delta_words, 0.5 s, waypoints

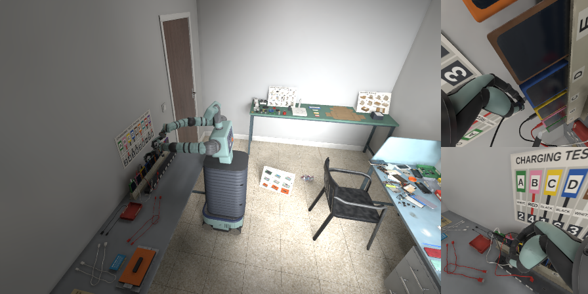R -546 1009 1492, 8 70 -71, -99 12 1, 0, tips 15 34 91, 16 44 91, 5 38 54. L -685 1192 1573, -20 31 -93, 98 4 -20, 0, tips 13 -32 104, 18 -45 105, 1 -43 105. Base. Camera 2147, -1 55 83, 100 1 0

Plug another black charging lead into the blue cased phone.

R left 1 down 1 tipaway 0t501503498i501497499m500500500 L down 6 tipleft 1t504471484i498520490m503510494 B500500500
